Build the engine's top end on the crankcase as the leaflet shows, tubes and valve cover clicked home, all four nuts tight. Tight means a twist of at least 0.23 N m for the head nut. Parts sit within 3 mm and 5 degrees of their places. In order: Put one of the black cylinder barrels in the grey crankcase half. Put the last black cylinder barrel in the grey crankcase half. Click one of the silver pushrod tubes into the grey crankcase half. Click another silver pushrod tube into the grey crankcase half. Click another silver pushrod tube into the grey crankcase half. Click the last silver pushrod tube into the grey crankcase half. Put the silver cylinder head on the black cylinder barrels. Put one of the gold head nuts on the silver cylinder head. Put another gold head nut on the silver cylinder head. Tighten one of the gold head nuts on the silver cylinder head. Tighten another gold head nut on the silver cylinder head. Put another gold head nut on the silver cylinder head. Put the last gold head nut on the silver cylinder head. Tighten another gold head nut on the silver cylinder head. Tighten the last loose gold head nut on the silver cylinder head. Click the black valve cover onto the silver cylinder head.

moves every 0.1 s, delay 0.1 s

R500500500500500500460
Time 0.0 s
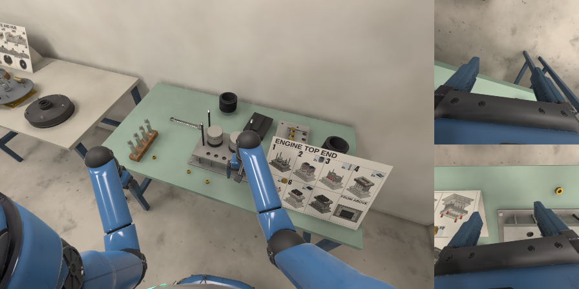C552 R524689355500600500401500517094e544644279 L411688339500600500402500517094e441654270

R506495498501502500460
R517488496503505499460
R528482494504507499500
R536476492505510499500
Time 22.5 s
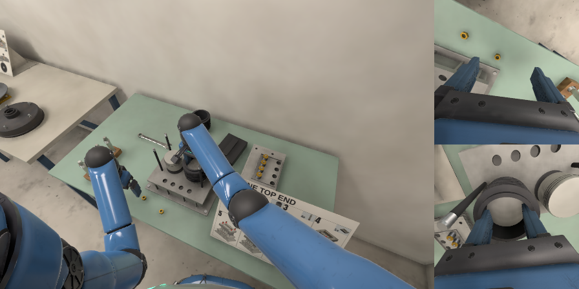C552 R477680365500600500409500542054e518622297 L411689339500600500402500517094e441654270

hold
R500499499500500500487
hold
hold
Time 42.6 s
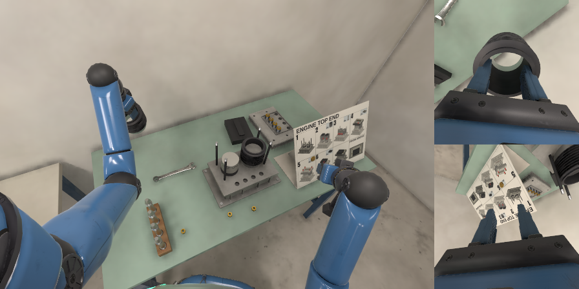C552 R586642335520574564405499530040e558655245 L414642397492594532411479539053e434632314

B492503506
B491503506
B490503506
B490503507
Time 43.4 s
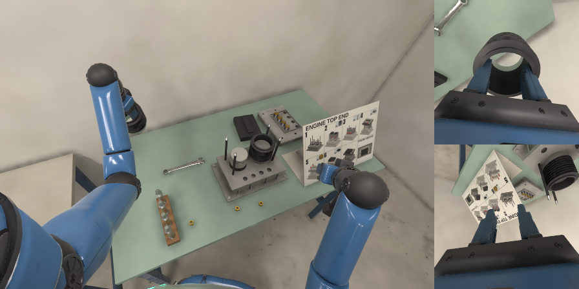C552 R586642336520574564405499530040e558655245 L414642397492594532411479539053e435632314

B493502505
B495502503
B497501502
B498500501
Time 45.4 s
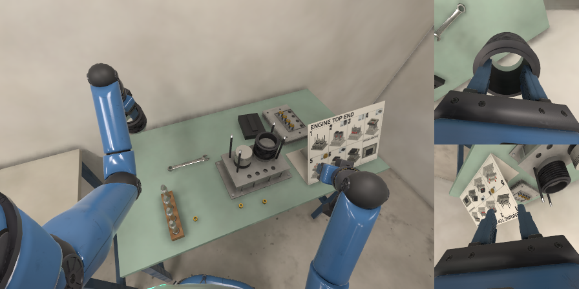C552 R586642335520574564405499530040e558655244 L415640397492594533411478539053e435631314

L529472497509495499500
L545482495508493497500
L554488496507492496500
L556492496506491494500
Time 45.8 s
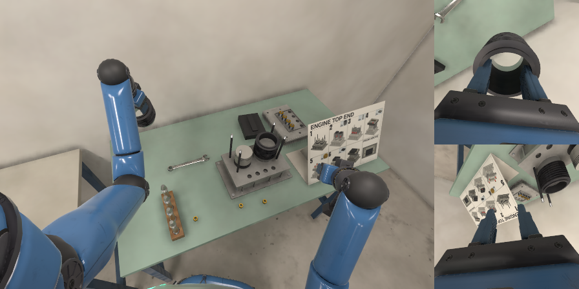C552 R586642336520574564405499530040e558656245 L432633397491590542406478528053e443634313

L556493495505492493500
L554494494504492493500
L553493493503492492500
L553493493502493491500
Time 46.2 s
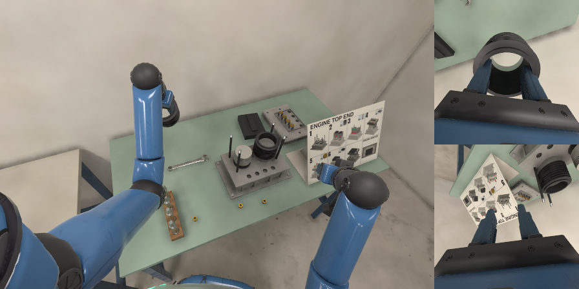C552 R586642335520574564405499530040e558655245 L456633395495589545402488514053e453635310

L554493493502493491500
L555493494501493491500
L556493494499493491500
L555493493498493491500
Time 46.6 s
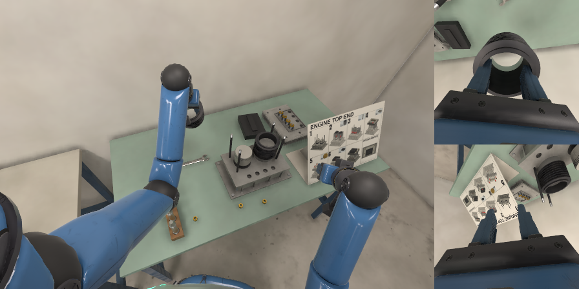C552 R586642335520574564405499530040e558655245 L480633394503590544400502502053e463634311

L554493492498493492500
L554493492497493492500
L554493492495493492500
L554493492493493493500
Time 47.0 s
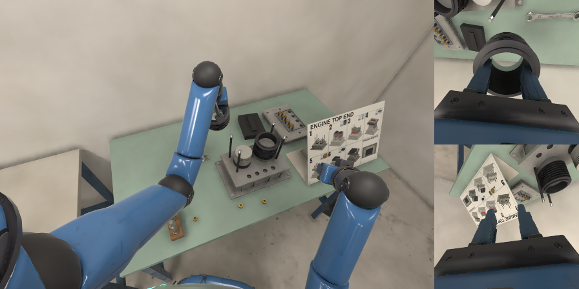C552 R586642335520574564405499530040e558655245 L504633392509592537402514489053e474629312

L553493492492493495500
L552493491490492496500
L551492491488492498500
L545493492487493501500
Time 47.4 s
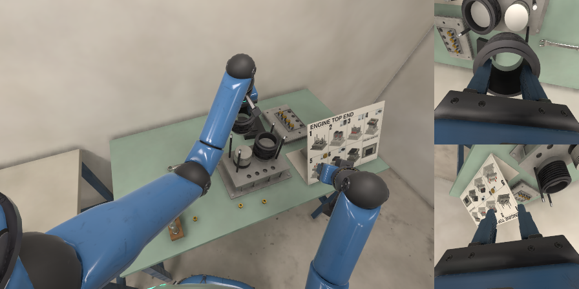C552 R586642335520574564405499530040e557655245 L527633389510597522405516474053e486618317

L533496493486494504500
L521501493487496505500
L511511494491498504500
L504518496495500503500
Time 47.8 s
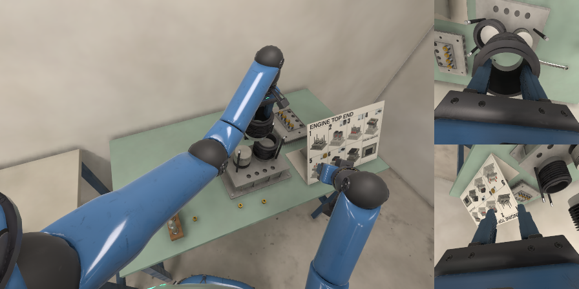C552 R586642335519574564405499530040e557656245 L538636387503600504406505466053e493605321

L499518497497501503500
L498514498498500502500
L499510498
L500505498
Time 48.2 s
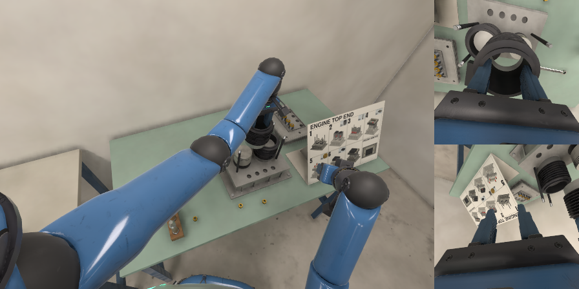C552 R586642335519574564405499530040e557655245 L539648387500600499406499465053e495603322

L500499497
hold
hold
hold
hold
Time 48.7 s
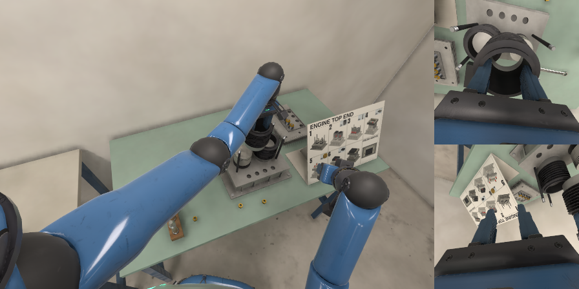C552 R586642335519574564405499530040e557655245 L539649387500600499406499466053e495603321

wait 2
L491494496
L482496493
L477499491500500499500
L478499491
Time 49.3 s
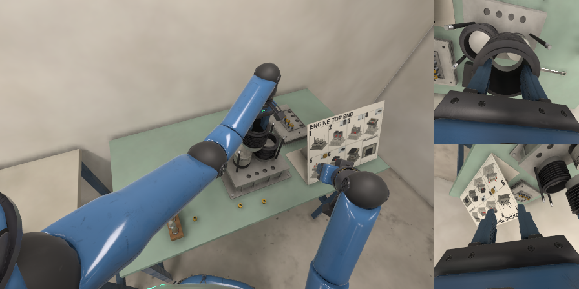C552 R586642335519574564405499530040e557655245 L534650385500600499406500466053e490611319

L482500492
L489502494501500500500
L495506496
L499508498
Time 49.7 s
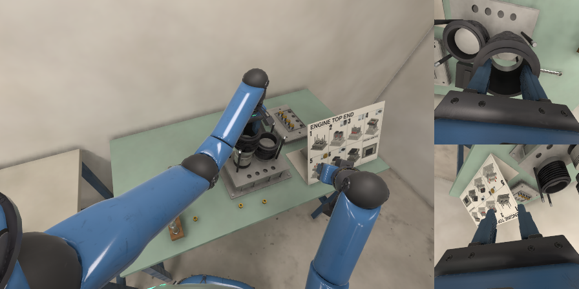C552 R586642336520574564405499530040e558656245 L528653383501600500406501466053e487617317

L500507499
L499507498
L499508498
L500509498500500500500
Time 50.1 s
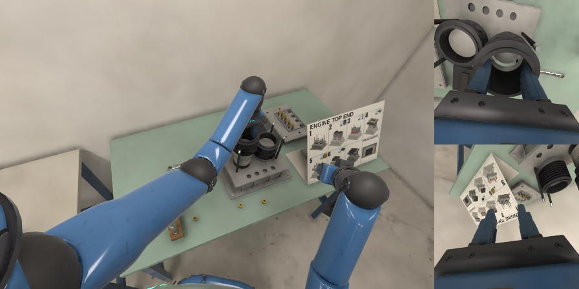C552 R586642335519574564405499530040e557655245 L528660383501600500406500466053e486619316

L500513498
L500519498
L500521499
L500520499
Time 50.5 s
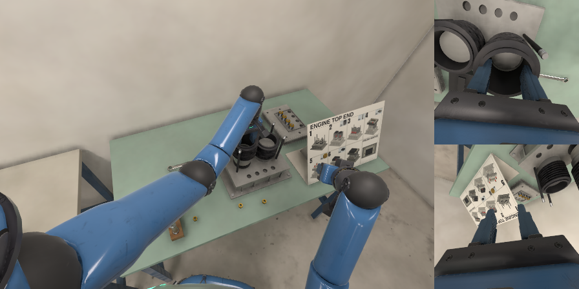C552 R586642336519574564405499530040e557655245 L528670383501600500406500466053e486620315

L500514499
L499508499
L500504499
L500504499
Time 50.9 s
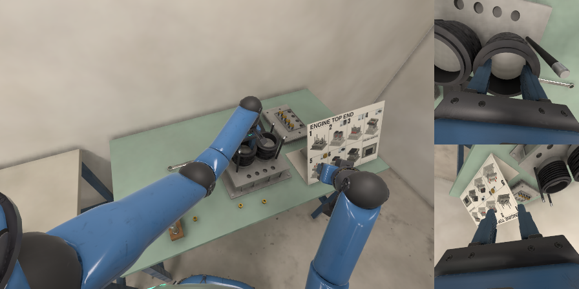C552 R586642335519574564405499530040e557655245 L528679383501600499406500466053e486621315

L500500499
hold
hold
L499499499500500500490
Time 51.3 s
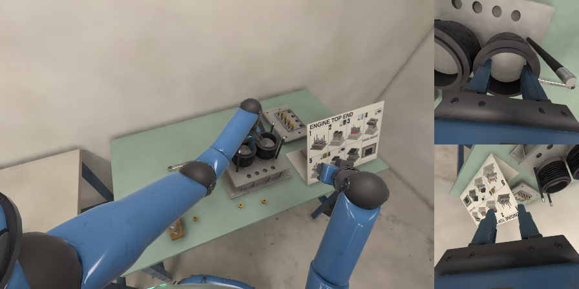C552 R586642336519574564405499530040e557656245 L528680384500600500406500466053e486620316

L499499500500500500490
L499499500500500500490
hold
L499501498499500500493
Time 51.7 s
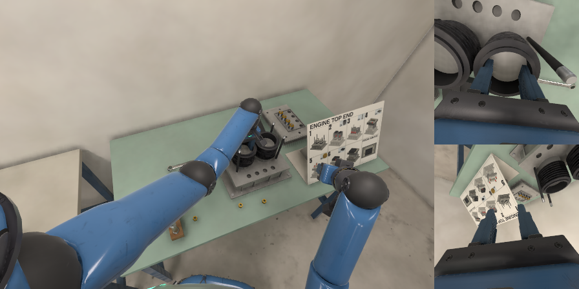C552 R586642336519574565405499530040e557656246 L528679384500600500406500466043e486620316

hold
hold
L500500499
hold
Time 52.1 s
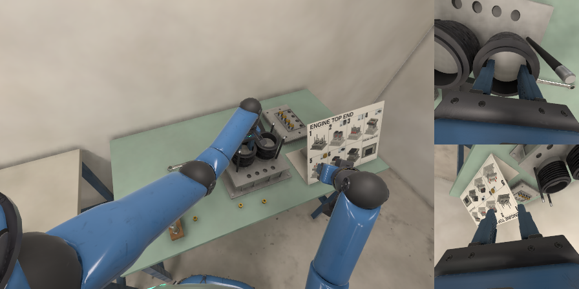C552 R586642336519574564405499530040e557656245 L528679384500600499406500466037e486620316

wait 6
L499500500
hold
hold
hold
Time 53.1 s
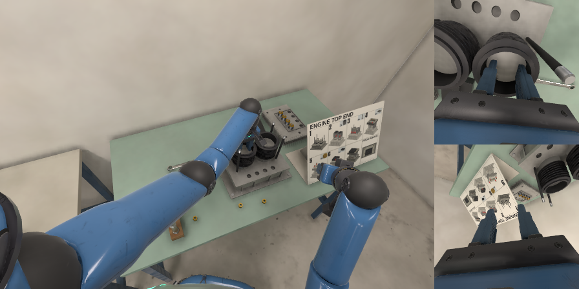C552 R586642336519574565405499530040e558656246 L528680384500600499406500466036e486620316

L500487499
L498475498501500500504
L485474495502500501500
R498500499500500500494 L469478491504499502500
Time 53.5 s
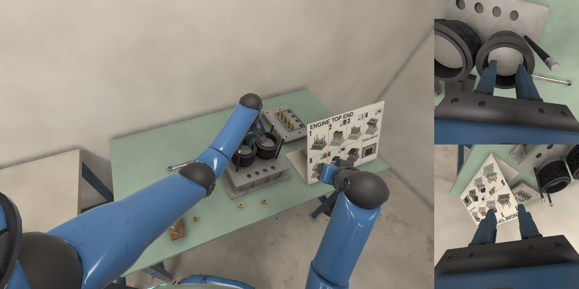C552 R586642336519574565405499530040e557656245 L525672383500600501406500466040e484623314

R486504500498499499500 L458483488506498503500
R473508500495497499500 L451488485507498504500
R461512499493496499505 L448490485509498504500
R453514499492495498500 L449491486511498503500
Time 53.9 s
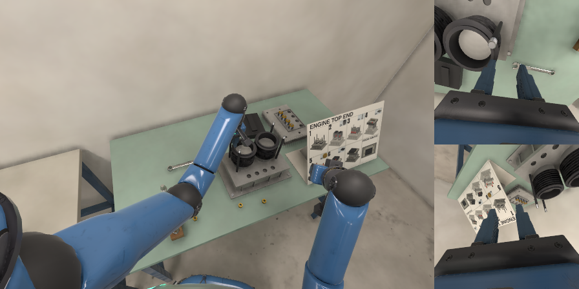C552 R578644336519577561404501527034e556656245 L508666378496599510407500463040e477633307

R450515499491494498500 L450491486511498503500
R449515499491494499500 L450490486511498503500
R448516500491493499500 L450489486510497504500
R449515500491493499500 L450490486509497505500
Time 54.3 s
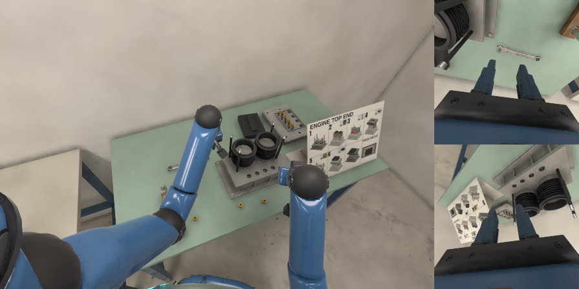C552 R556651335516584552402508518034e554656246 L487661372492596527408503461040e466645294

R449515499491494500500 L450490486508498505500
R448516499491493500500 L449490486506498505500
R448515500492493500500 L449490485505497505500
R448515501493493501500 L449490484504497506500
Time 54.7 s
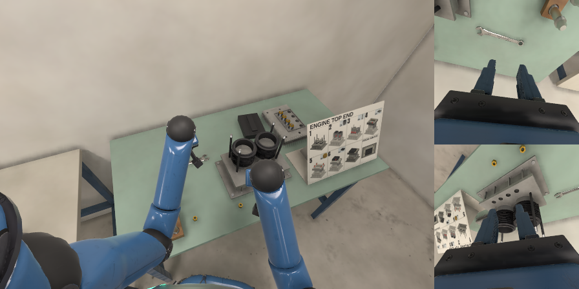C552 R530659335513590541401511506034e547654253 L462656364484591538410502457040e455652281

R448516500494493502500 L450490484503498505500
R448515499494493502500 L450491485503498505500
R448515498493493501500 L450490485503498505500
R448515498491493501500 L451489484504498504500
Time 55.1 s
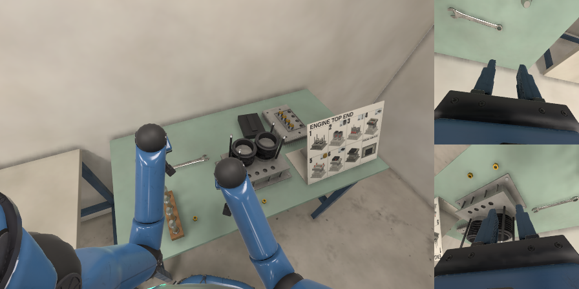C552 R507666335508594533401510495034e539652259 L440652357477588542411498455040e449654274

R448515499490492501500 L450489484506498504500
R448515499490492501500 L450489484507498504500
R448515499490493501500 L450489484507498504500
R449515499491493501500 L450489485507498504500
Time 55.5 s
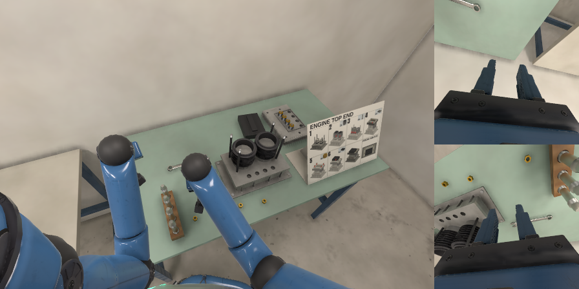C552 R484673334505598519402509482034e528646267 L418647350471582549412498452040e446655266

R449514500492492502500 L452489485507498503500
R449514501492492503500 L455489486507498503500
R450513501492493503500 L464491489506499503500
R453512500493494503500 L475494493504499502500
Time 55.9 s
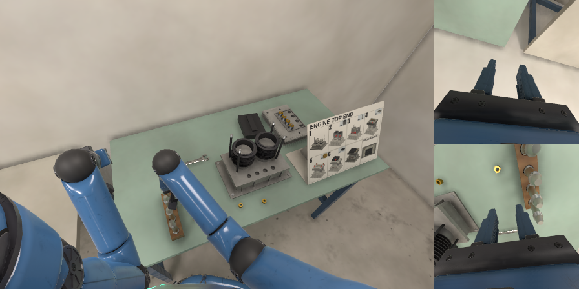C552 R462680334502600507405504470034e515637275 L399643344467575557413499451040e444656262

R462510500494495503500 L487497496
R473507501496496502500
R487503501
hold
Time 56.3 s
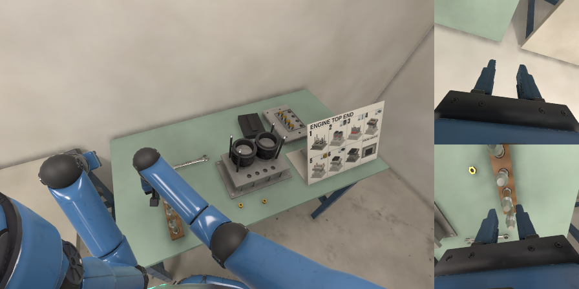C552 R449683333500600500406500465034e508630279 L396642343466574558413500450040e444656261

hold
R501499501500500501500
L500499500
R499495500e500494501 L500495500e501495499
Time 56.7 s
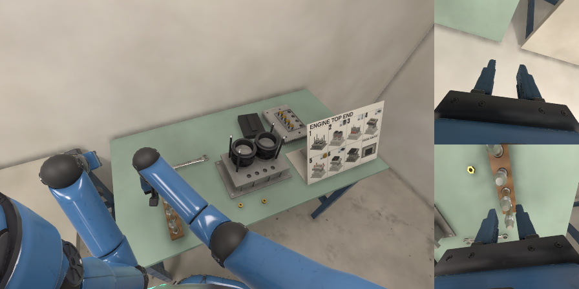C552 R449683334499600500406499465034e507630280 L396642343466574558413499450040e444656262

R499487500e500486500 L500487500e501487499
R500480500e500480500 L500480500e500481500
R501478500e500479500 L500478500e500479500
R501481500e500480500 L501481499e501480498
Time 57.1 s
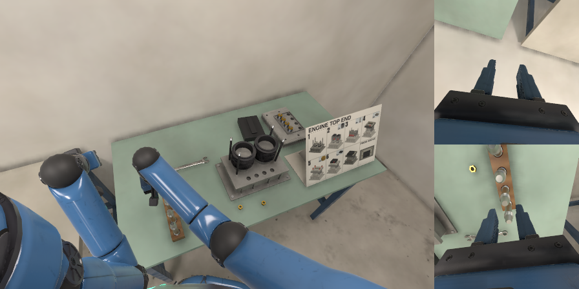C552 R449683333499600500406499465034e508630280 L396642343466574558413499450040e444656262

R501488500e500486500 L501488499e501487498
L500496500
hold
R499499500
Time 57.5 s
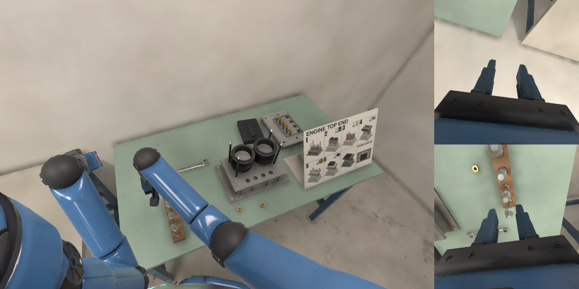C552 R449683334499600500406499465034e508630280 L396643343466574558413499450040e444656261

hold
hold
R500507500
R500514501
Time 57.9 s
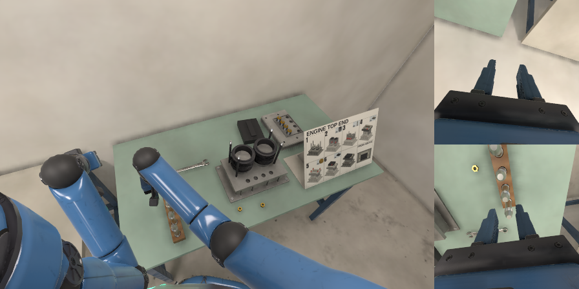C552 R449683334499600500406499465034e508630280 L396643343466574558413499450040e444656261

R500514502
R500511501
R500511500
R501510499
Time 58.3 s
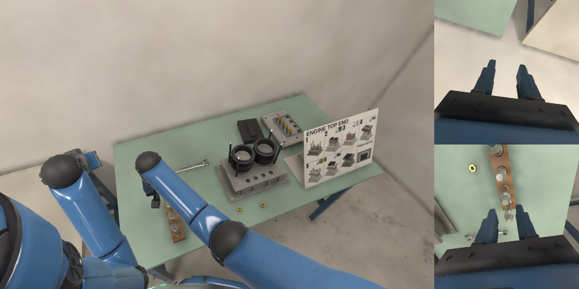C552 R449690334499600500406499465034e508629280 L396642343466574558413499450040e444656261

R500505499
hold
hold
hold
hold
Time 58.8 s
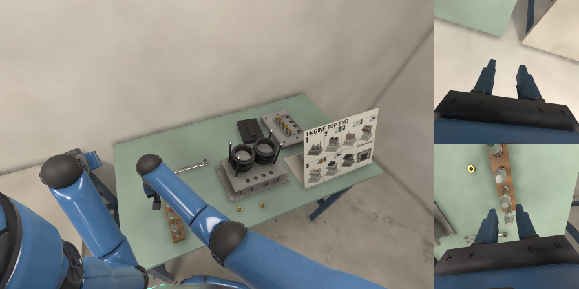C552 R449692334499600500406499465034e508630280 L396642343466574558413499450040e444656261

hold
R500500500
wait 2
R501509499499499499500
R503518498
R503521498
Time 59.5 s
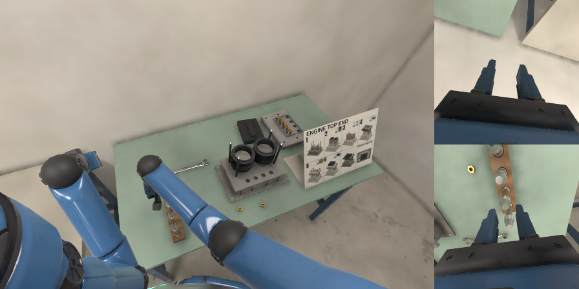C552 R449694334500600499407500464034e507629280 L396642343466574558413499450040e444656261

R501520499
R500515500
R500510500
R500505500
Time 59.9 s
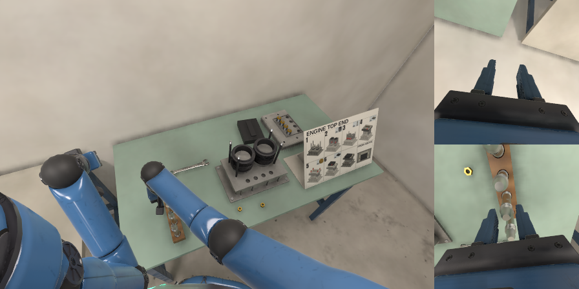C552 R450703333500600499407500464034e507628281 L396642343466574558413499450040e444656261

hold
hold
R501500500500500500466
hold
hold
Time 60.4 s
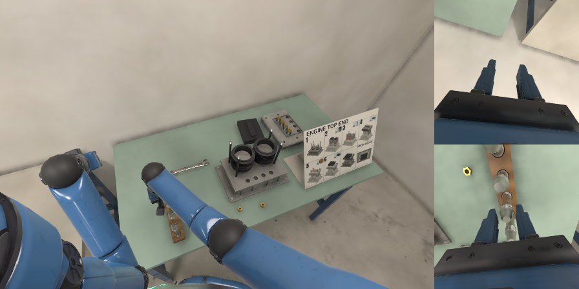C552 R450703333500600499407500464028e507628281 L396642343466574558413499450040e444656261

hold
hold
hold
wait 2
R500499499500500500515
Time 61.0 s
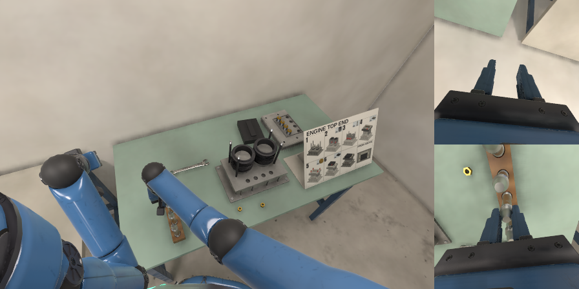C552 R450703334500600500407500464018e507628281 L396642343466574558413499450040e444656261

R500501499500500500517
hold
hold
hold
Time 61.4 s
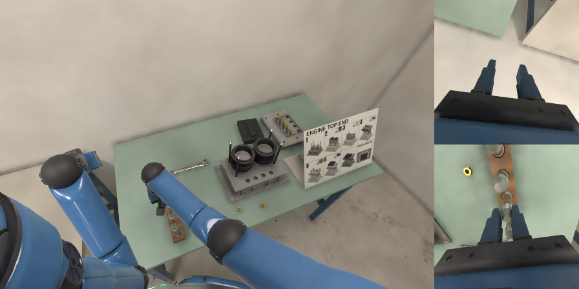C552 R450703333500600500407500464034e507628281 L396642343466574558413499450040e444656261

hold
R500493500
R500481500
R500475500
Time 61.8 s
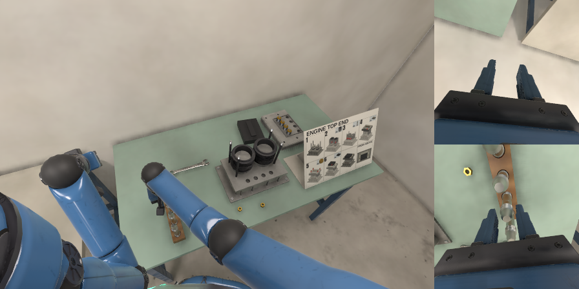C552 R450701333500600499407500464034e507629280 L396642343466574558413499450040e444656261

R500476500
R500482500
hold
hold
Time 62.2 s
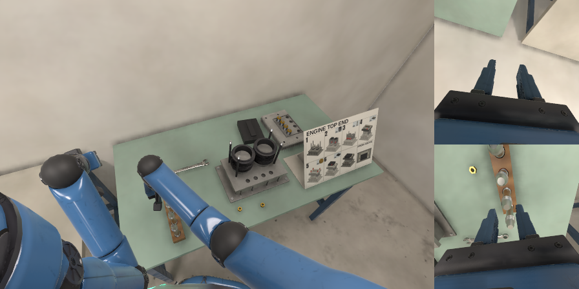C552 R450692333500600500407500464034e508630280 L396642343466574558413499450040e444656261

hold
R500499500
R500493500
R499482500
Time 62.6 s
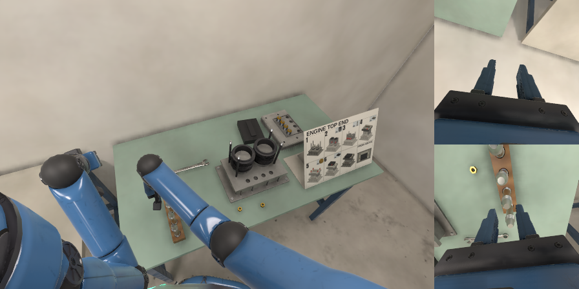C552 R450691333500600499407500464034e508630280 L396642343466574558413499450040e444656261

R499484500
R500499500
R500511499
R500513500
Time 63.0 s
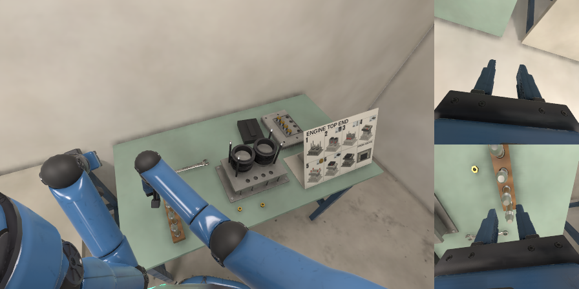C552 R450689333500600499407500464034e507629280 L396642343466574558413499450040e444656261

R500510500
hold
hold
hold
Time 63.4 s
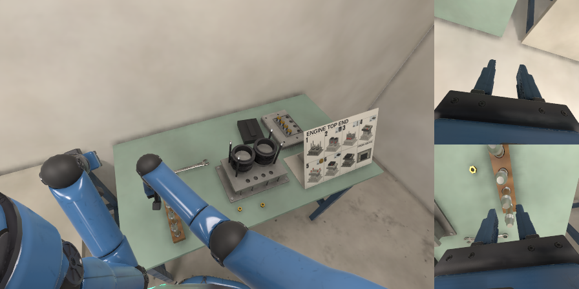C552 R449692333500600499407500464034e507629280 L396642343466574558413499450040e444656261

R502509499500500501500
R502518498
R502520499
R500518500501500501500
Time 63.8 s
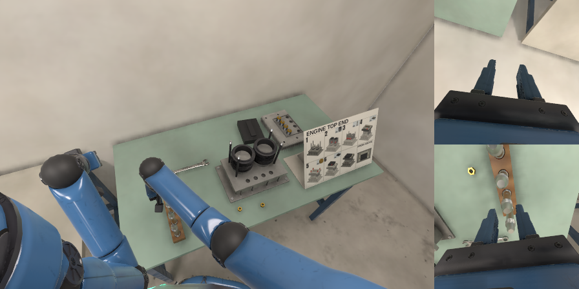C552 R450698333500600499407499464034e508630280 L396642343466574558413499450040e444656261

R500515500
R500511499
R500505500
hold
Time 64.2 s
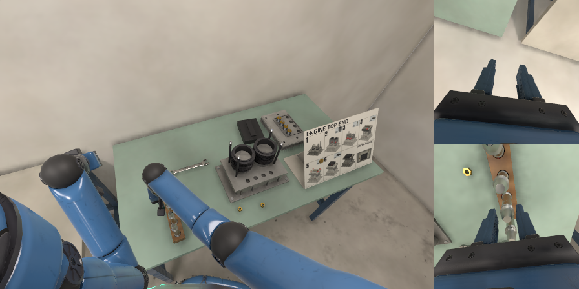C552 R450703333499600500407499464034e508630280 L396642343466574558413499450040e444656261

hold
R500500500500500500466
hold
hold
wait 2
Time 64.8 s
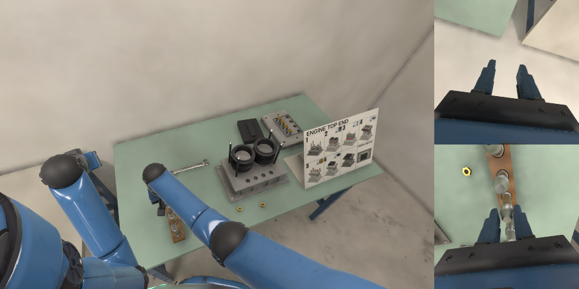C552 R450703333499600500407499464017e508630280 L396642343466574558413499450040e444656261

R501501499
hold
hold
R500495499
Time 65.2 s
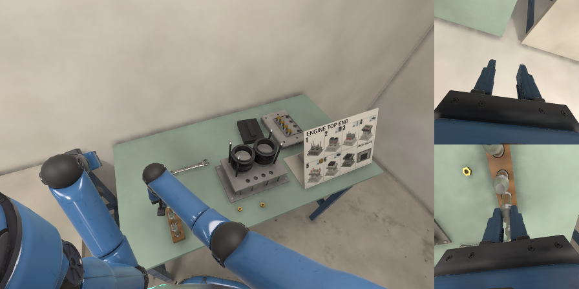C552 R450703333499600500407499464017e508630280 L396642343466574558413499450040e444656261

R500489499
R500484499
R500481500
R500481500
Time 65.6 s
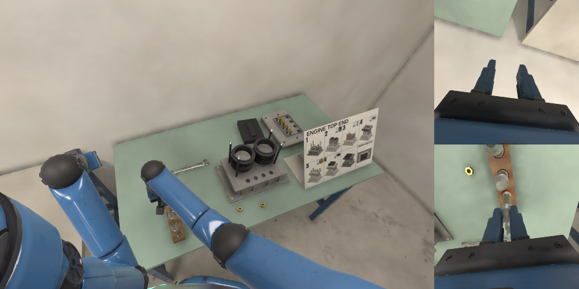C552 R450697333499600500407499464017e509631279 L396642343466574558413499450040e444656261

R500485500
R500492500
R500497500
hold
